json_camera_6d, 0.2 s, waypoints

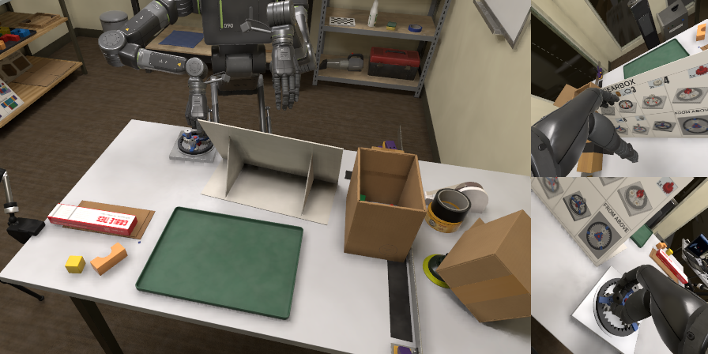R -225 -166 1369, -1 74 68, 3 68 -73, 16, tips 15 31 124, 23 62 125, 6 61 125, -10 43 56, -22 42 51. L 37 -242 1106, -2 74 68, -11 -67 73, 96, tips 15 12 123, 21 -106 124, 4 -106 125, -13 -107 122, -28 -104 102. Base. Camera 871, 2 -74 -67
{"right": {"position": [-0.225, -0.166, 1.369], "rotation": [1.000, -0.014, 0.028, 0.030, 0.678, -0.735], "gripper": 0.016, "thumb": [0.015, 0.031, 0.124], "index": [0.023, 0.062, 0.125], "middle": [0.006, 0.061, 0.125], "ring": [-0.010, 0.043, 0.056], "little": [-0.022, 0.042, 0.051]}, "left": {"position": [0.037, -0.242, 1.106], "rotation": [-0.993, 0.061, -0.098, -0.113, -0.673, 0.731], "gripper": 0.096, "thumb": [0.015, 0.012, 0.123], "index": [0.021, -0.106, 0.124], "middle": [0.004, -0.106, 0.125], "ring": [-0.013, -0.107, 0.122], "little": [-0.028, -0.104, 0.102]}, "base": [0.000, 0.000, 0.000]}

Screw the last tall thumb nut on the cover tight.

{"right": {"position": [-0.224, -0.166, 1.369], "rotation": [0.944, 0.234, -0.233, -0.330, 0.633, -0.700], "gripper": 0.001, "thumb": [0.016, 0.048, 0.119], "index": [0.022, 0.055, 0.122], "middle": [0.006, 0.052, 0.121], "ring": [-0.010, 0.043, 0.056], "little": [-0.021, 0.042, 0.051]}, "left": {"position": [0.037, -0.242, 1.106], "rotation": [-0.993, 0.061, -0.098, -0.113, -0.672, 0.731], "gripper": 0.096, "thumb": [0.015, 0.012, 0.123], "index": [0.021, -0.106, 0.124], "middle": [0.004, -0.106, 0.125], "ring": [-0.013, -0.107, 0.122], "little": [-0.028, -0.104, 0.102]}, "base": [0.000, 0.000, 0.000]}
